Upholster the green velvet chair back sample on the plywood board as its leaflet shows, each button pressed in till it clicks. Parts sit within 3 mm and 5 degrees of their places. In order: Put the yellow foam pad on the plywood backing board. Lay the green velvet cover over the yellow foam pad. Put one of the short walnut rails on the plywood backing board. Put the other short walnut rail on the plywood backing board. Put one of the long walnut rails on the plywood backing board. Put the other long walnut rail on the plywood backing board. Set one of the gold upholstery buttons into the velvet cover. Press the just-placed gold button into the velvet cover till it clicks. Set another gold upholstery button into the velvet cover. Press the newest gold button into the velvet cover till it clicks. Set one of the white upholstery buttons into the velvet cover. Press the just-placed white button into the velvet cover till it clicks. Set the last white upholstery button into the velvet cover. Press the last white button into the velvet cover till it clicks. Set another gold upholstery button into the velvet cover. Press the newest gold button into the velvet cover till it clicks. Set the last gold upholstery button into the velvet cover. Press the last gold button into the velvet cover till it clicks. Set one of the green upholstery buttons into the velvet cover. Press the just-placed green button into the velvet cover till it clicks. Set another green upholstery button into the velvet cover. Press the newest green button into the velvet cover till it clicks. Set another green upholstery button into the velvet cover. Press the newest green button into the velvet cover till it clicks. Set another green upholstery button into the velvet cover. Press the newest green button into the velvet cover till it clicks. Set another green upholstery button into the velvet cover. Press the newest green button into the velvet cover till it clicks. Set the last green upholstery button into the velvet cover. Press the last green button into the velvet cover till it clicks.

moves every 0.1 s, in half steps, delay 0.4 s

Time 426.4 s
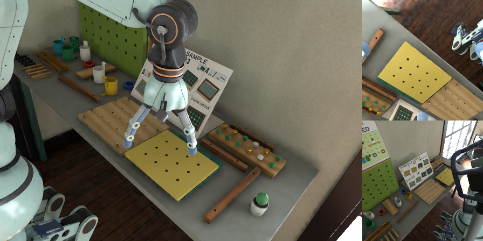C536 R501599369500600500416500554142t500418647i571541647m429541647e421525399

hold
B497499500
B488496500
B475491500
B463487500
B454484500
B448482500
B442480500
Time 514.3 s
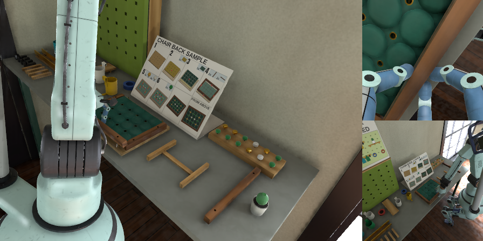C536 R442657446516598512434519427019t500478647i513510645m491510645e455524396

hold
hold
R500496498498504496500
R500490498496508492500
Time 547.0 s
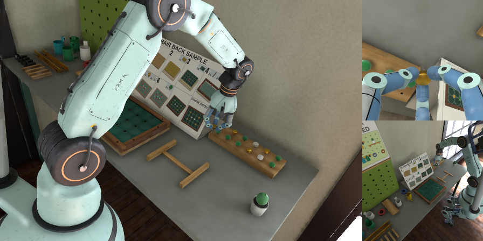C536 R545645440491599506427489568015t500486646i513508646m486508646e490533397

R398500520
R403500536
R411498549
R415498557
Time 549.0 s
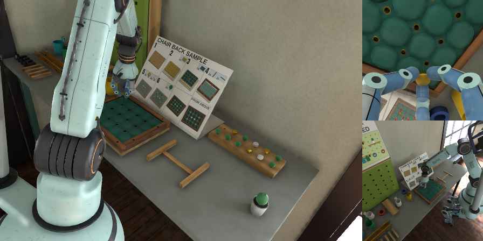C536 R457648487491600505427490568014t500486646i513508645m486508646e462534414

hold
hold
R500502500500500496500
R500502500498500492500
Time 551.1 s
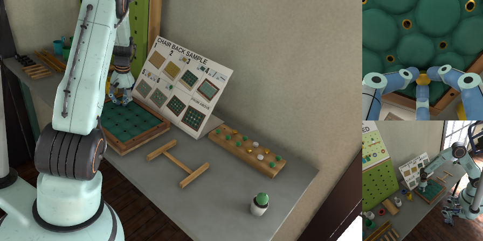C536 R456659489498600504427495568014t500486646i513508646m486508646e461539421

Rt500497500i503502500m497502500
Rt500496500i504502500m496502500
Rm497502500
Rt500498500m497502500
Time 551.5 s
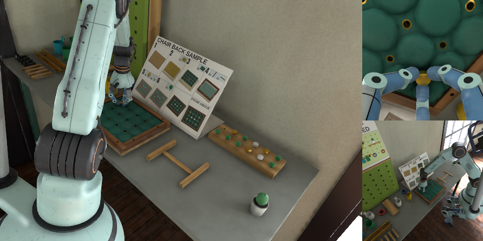C536 R456659489498600505427495568015t500486646i513508646m485508646e461539421

Ri502502500
R498498502m497502501
R496486504498500500500
R492476508498500498500i502502501m498502501
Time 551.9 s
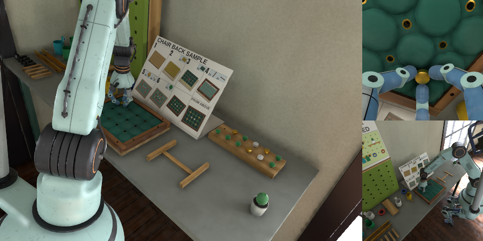C536 R456659489498600505427495568022t500481646i516509645m482510645e461539421

R484484516496500496500t500498500i501500501m501500500
R480498520492500496500m501500500
R484512514t500497500
R494518506
hold
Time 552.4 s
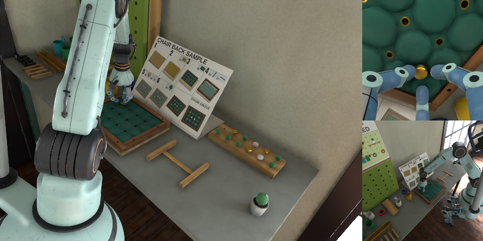C536 R455655490499600504427496568026t500481646i518511646m480511646e460539421

R500512500t500498501
Rt500498502
hold
R500506500
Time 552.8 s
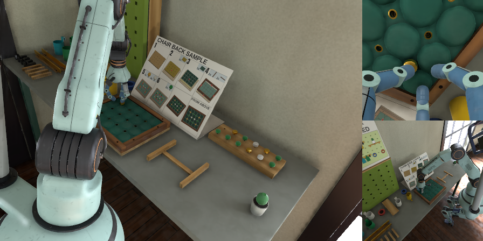C536 R452656492500600500427500568027t500479645i518511646m481511646e458541424

R502478498t500497502
R508452494t500497502
R536452473500504500500t500499500
R567472447500508500500t500501499i501500500
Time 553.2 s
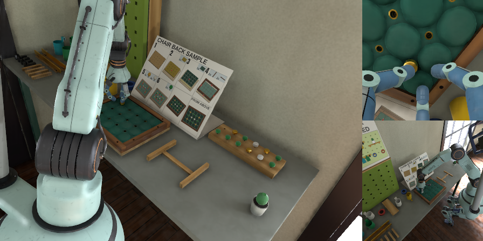C536 R452656493500600500427500568027t500479646i518511646m481511646e458541424

R583490437500508500500
R587496433500508500500
R587498435500508500500
R587500435498508500500
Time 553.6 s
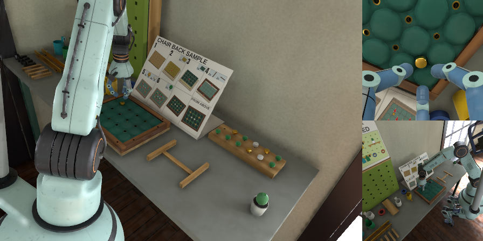C536 R460648487500600500429500570028t500477647i519511646m481511646e461535416

R585500437498508500500
R585500437498506498500
R585500435500508498500
R585500435500508498500
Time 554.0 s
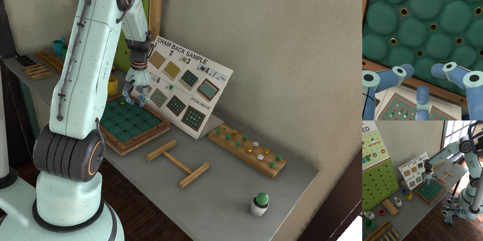C536 R479648472499600501433499574028t500478646i519511646m481511646e467530406

R587498437498508498500
R589500439498508498500
R591500444498508500500
R591500450498508500500
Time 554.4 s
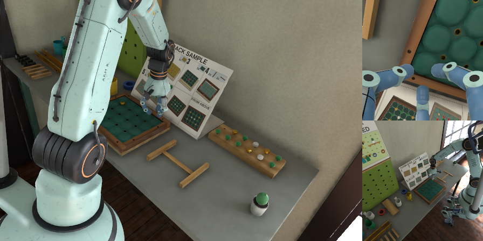C536 R498647458500600501437499578028t500478646i519511646m481511646e471527399

R595502458498508498500
R599502466500508498500
R602502478500510498500
R604502490498510498500
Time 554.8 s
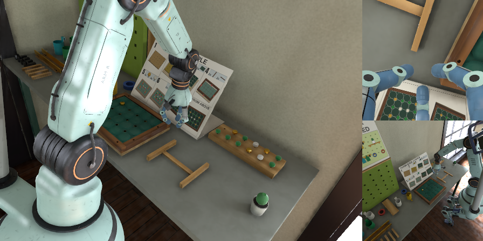C536 R517647446499600501442499581028t500478646i519511646m481511646e476527396

R604500510498508498500
R600500530500506498500
R595500548500506498500
R591500558500506498500
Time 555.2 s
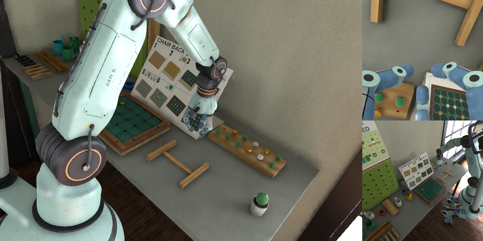C536 R539648440499600500448499585028t500478646i519511646m481511646e486531398

R587504561500506498500
R581510557
R559530539502504498500
R532550521
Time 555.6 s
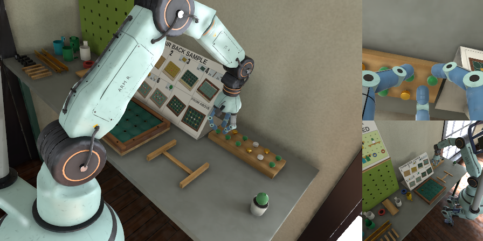C536 R560647449499600500452500588028t500478646i519511646m481511646e499542405

R510554508
R502546504
R500526500
R498510500500500500500
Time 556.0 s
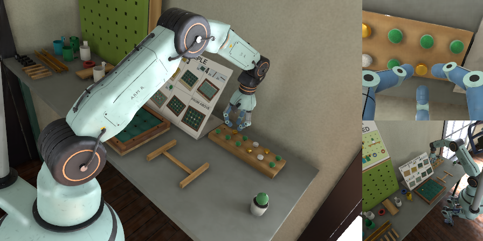C536 R573653458500600500454500589028t500478646i519511646m481511646e509555411

R498500500
R500498500
hold
hold
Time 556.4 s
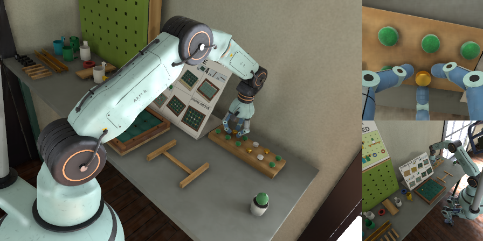C536 R574660458500600500454500589028t500478646i519511646m481511646e511558412

Rt500504500i496498500m504498500
hold
Rt500504500
Rt500504500i496498500m504498500
Rt500504500i496498500m504498500
Rt500504500i496498500m499500500
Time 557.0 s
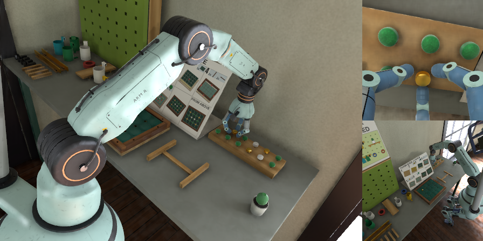C536 R574660458500600500454500589025t500480646i518510646m482510646e511558412

Rt500501500i498499499m503498499
Rt500505497i492495495m509495495
Rt500508495i489493493m513492493
hold
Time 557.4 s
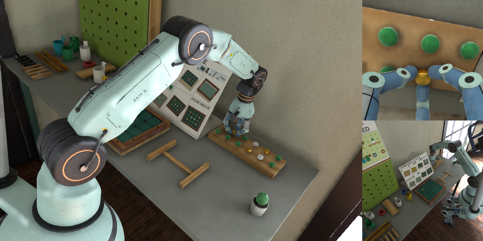C536 R574660458500600500454500589018t500484646i515508647m485509647e511558412

R500486500i490495495
R500462502m511494494
R494442500
R480432492
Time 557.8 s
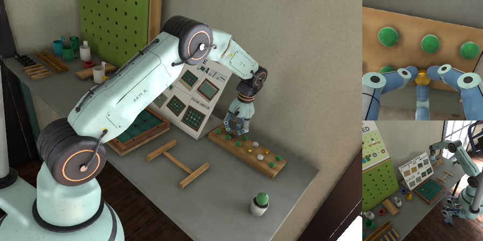C536 R574660458500600500454500589015t500485646i513507646m486508646e511558412

R456440477500498500500
R429470463
R411490456500498500500t500508497i489494495m512493494
R407496458t500509496i487494493m513492493
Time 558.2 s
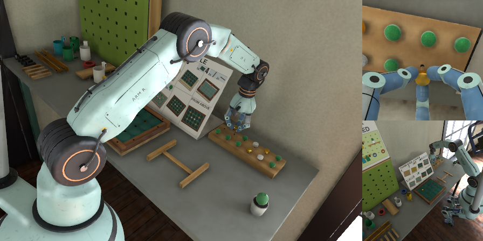C536 R573651458500600500454500589015t500485646i513507646m486508646e507552410

R407498460498498502500t500511495i486493492m515491492
R403500464498496502500i485492491m516491491
R400500472
R396500480500496502500
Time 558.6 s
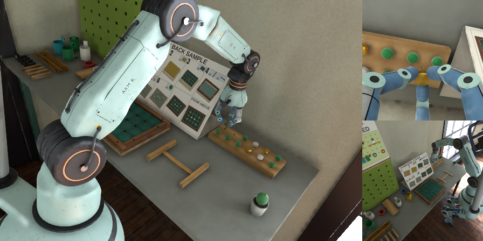C536 R557644450501600501453500588015t500485646i513507646m486508646e494538403

R394502494
R398502510498498502500
R402502526498498502500
R407500538500496502500
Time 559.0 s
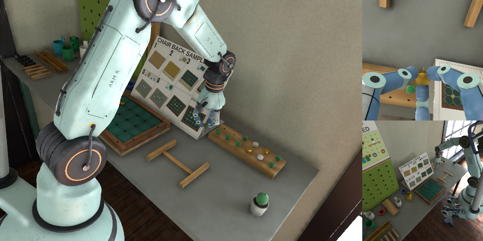C536 R535644443501600501451500587014t500485646i513507646m486508646e481528396

R411500547
R413502553500498502500
R413502557500498502500
R415500557500496502500
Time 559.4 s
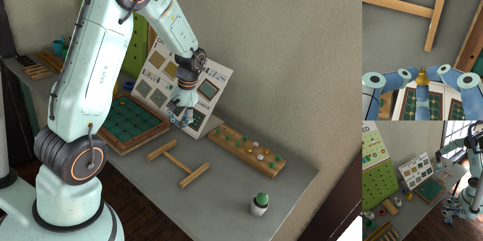C536 R513645446501600500449500586014t500485646i513507646m486508646e472525394

R427510547
R449530533
R472534518i485493492
R490518508t500510496i488495494m513492493
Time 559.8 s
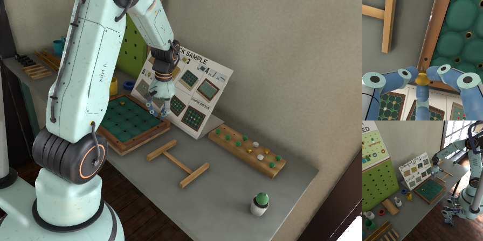C536 R493645458501600500448501585014t500485646i513507646m486508646e469526397

Rt500508496i489496495m512493494
Ri490496495m511493494
R500500500
R500504500
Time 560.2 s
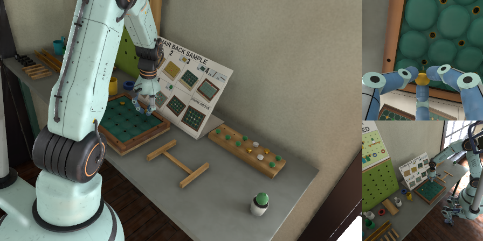C536 R484650464500600499447501585014t500485646i513507646m486508646e468528403

R500512498496500500500
R500520498494500500500
R498526500
R500526500
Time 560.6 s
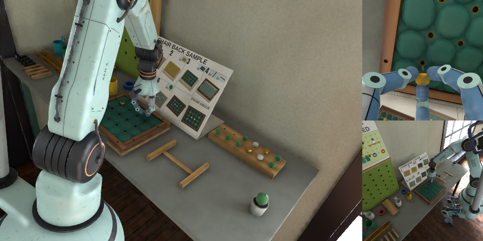C536 R484650464500600500447500585015t500485646i513507646m486508646e468528403

R500526500
R500520500
R500510500
hold
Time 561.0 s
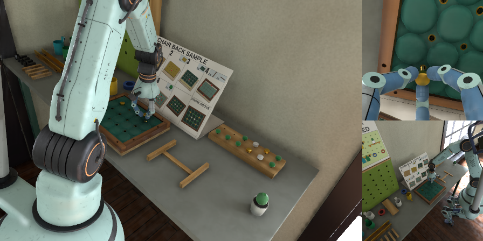C536 R483655464500600497447502585015t500485646i513507646m486508646e469530407

hold
Rt500506498i493497497m509495496
Rt500502499i497499499m503498499
Rt500499500i501501500m499501500
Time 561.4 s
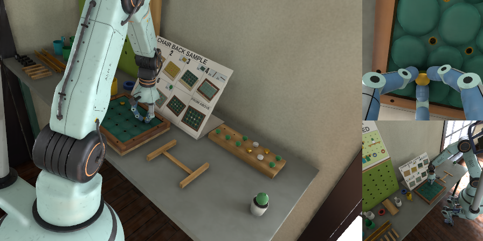C536 R484658464500600497447502585015t500485646i513507646m486508646e470532408

Rt500497500i503502500m497502500
Rt500496500i504502500m497502500
hold
Ri502501500m498501500
hold
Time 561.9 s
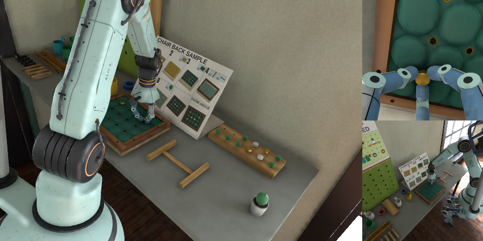C536 R484658464500600497447502585017t500484646i514508646m485509647e470531408

Ri501501500
R498488504
R494478510502500500500
R488484518504500500500t500499500i501501500
R486498524504500500500
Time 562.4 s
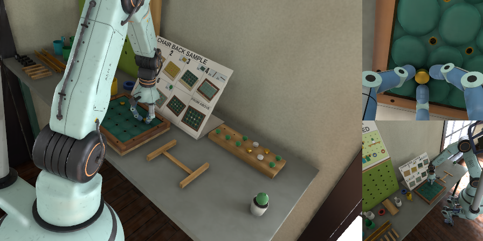C536 R484658464500600497447502585024t500480646i517510646m482510647e470531408

R492510518t500498501i501501501
R496516508502500500500i501500501
R498512500
Rt500498501
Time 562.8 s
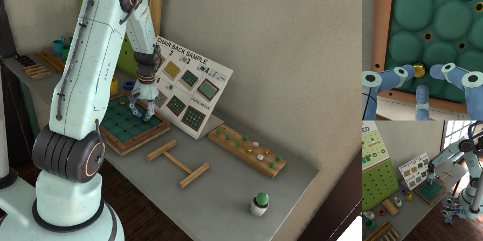C536 R482655466500600499447501585025t500480646i518510646m481511647e469531408

hold
hold
R500482500t500497502
R506454496
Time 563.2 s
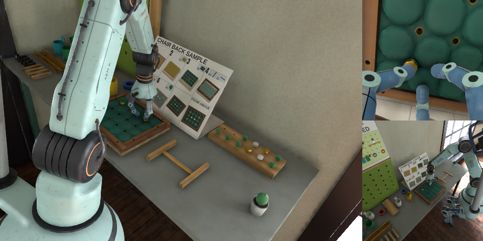C536 R481656468500600500447500585026t500480646i519511647m481511647e469531409

R536452479t500499500
R571472459500502500500t500501499
R591490452
R597498450500502500500
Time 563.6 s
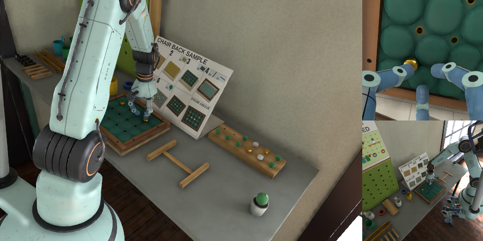C536 R481652468500600500447500585028t500477647i519511647m481511647e468530405

R595500450
R593500452500502498500
R593498456498504498500
R597498458
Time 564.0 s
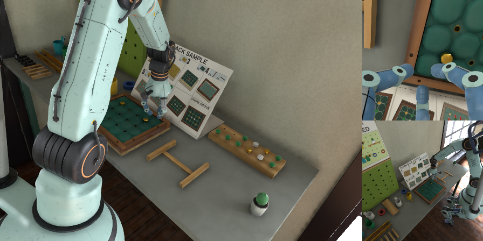C536 R499648458499600500448499585027t500478646i519511647m481511647e472527399

R599498464500502498500
R597498470500502498500
R598498478
R602498482498502498500
